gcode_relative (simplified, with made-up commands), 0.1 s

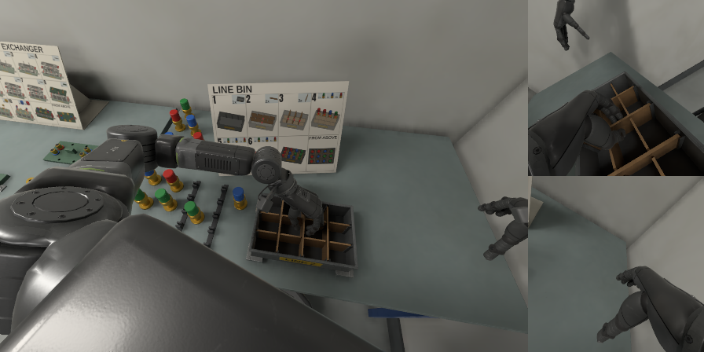R 426 -329 1026, 0 0 -100, 100 1 0, 96, tips 15 -12 123, 21 106 124, 4 106 125, -13 107 122, -28 104 102. L 289 32 907, -22 -15 -96, -24 97 -10, 16, tips 15 -31 125, 23 -62 125, 7 -61 125, -10 -41 60, -22 -41 55. Base. Head 28 56. Camera 54 32 1475, 49 26 -83, 47 -88 0

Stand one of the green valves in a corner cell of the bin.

T2 G91 G1 X4.5 Y3.5 Z15.7 A0.1 B-0.8 C2.0 S40.5
T2 M100 (thumb) 0.0 1.5 0.0
T2 M100 (index) 0.0 -1.9 -0.1
T2 M100 (middle) 0.0 -2.3 0.0
T2 M100 (ring) 0.0 -0.4 1.1
